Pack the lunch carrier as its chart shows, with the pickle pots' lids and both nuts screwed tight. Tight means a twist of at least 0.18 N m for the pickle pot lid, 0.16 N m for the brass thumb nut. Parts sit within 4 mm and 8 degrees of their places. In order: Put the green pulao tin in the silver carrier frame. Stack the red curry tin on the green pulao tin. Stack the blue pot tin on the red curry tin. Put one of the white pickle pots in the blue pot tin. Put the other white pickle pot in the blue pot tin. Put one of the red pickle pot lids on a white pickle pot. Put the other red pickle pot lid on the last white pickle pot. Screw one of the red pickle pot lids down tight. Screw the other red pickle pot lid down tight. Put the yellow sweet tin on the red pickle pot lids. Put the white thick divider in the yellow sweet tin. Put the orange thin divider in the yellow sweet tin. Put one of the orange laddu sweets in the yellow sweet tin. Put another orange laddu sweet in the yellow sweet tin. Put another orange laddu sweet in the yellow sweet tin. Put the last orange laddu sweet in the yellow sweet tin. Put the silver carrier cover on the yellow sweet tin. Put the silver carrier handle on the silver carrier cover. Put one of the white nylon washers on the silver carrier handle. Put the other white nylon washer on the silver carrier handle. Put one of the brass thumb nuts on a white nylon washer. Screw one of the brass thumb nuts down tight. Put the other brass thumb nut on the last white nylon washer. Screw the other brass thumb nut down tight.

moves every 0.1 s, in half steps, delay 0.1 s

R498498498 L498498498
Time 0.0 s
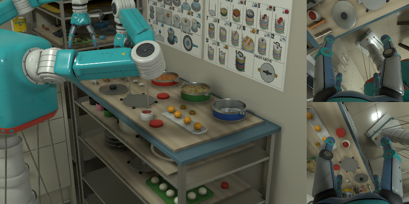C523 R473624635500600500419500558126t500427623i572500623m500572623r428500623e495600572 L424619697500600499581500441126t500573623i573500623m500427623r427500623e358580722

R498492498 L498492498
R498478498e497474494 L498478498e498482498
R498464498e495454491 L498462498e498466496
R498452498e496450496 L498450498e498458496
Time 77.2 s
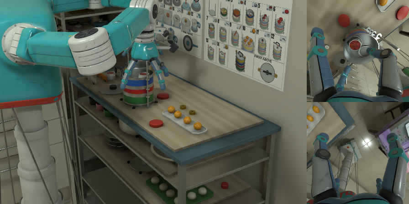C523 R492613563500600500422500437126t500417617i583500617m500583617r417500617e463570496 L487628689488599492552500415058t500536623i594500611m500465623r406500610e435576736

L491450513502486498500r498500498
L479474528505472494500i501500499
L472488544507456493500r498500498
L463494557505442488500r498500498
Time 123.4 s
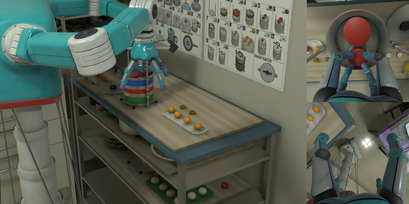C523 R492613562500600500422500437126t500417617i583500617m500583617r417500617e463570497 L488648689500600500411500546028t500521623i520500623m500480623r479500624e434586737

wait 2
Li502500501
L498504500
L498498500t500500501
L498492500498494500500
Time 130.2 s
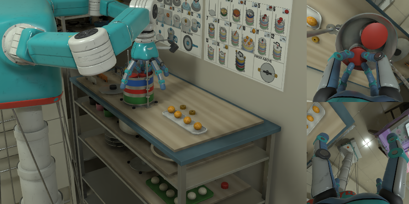C523 R492613563500600500422500437126t500417617i583500617m500583617r417500617e463570497 L488648689500600501412500453028t500520623i521500623m500479623r479500623e434586737

L498496500500408498500
L498496500498408500500
L498496500498408500500
L498498500500416498500
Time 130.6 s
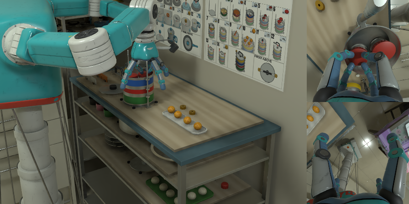C523 R492613563500600500422500437126t500417617i583500617m500583617r417500617e463570497 L488648689500600500463500407028t500520623i521500623m500479623r479500623e434587737

L498502498500448498500
L498508498500482500500
L498514500
L498520500500508500500m500501500
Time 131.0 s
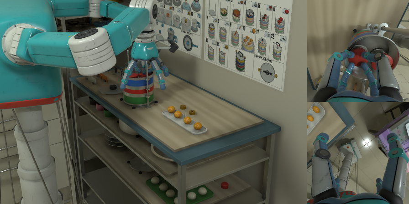C523 R492613563500600500422500437126t500417617i583500617m500583617r417500617e463570497 L488649689500600500495500400028t500520623i520500623m500479623r479500623e434588737

L498522500500540502500
L498522500500574502500
L498522502502592502500
L496520504502594502500t500502501i502500501
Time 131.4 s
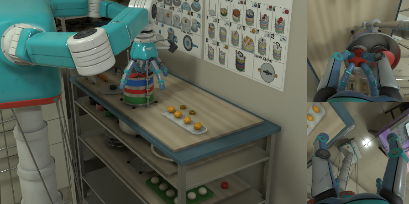C523 R492613562500600500422500437126t500417617i583500617m500583617r417500617e463570497 L489649688501600500459500409024t500519622i519500622m500481622r481500622e434588736

L495520506502594502500t500503502r498500502
L495520506502596502500t500504502m500497501r497500502
L495520506502596504500i504500502m500497502r496500503
L495520506502594504500t500505503m500496502
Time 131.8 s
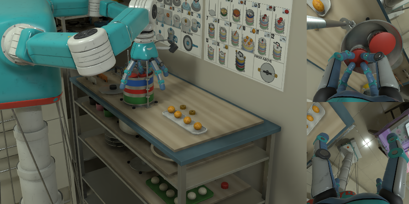C523 R492613562500600500422500437126t500417617i583500617m500583617r417500617e463570497 L489649688501600500410501456023t500518622i518500622m500482622r483500622e434587736

L495520506502596502500t500506503i505500502r494500503
L493520505502594502500m500495502
L495520506502594502500t500506503i505500502r493500502
L495520506502590502500t500507503r492500502
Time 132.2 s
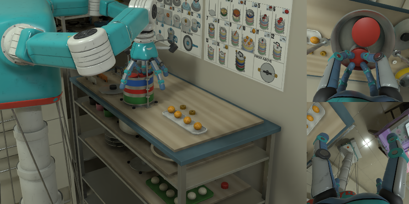C523 R492613562500600500422500437126t500417617i583500617m500583617r417500617e463570497 L489649688501600500403501524024t500518622i520500622m500481623r482500623e434586737

L495522506502556502500i505500502m500496502
L497522506502522502500t500507503r493500502
Lm500495502
Lt500508503i505500503
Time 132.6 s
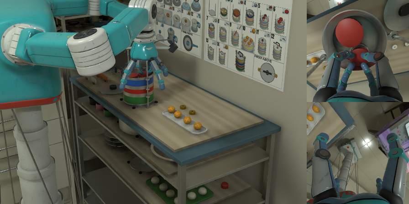C523 R492613562500600500422500437126t500417617i583500617m500583617r417500617e463570497 L488649688501600500416501554025t500519623i520500622m500481623r480500623e435586736

L497520506
L497512506
L497504506i506500503m500494502r494500503
L495494506r495500502
L496486504t500506502m500497501
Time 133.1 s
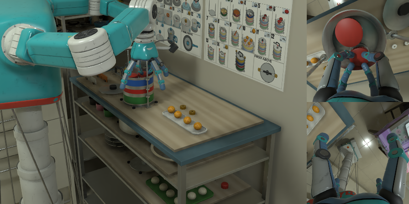C523 R492613562500600500422500437126t500417617i583500617m500583617r417500617e463570497 L489649688500600500416500555033t500523624i521500624m500477624r477500624e434585737

L498486502t500501500m500502499r499500500
L498490500t500496499i498500499m500504499r504500499
Lt500494498i496500498r505500498
Lt500495498
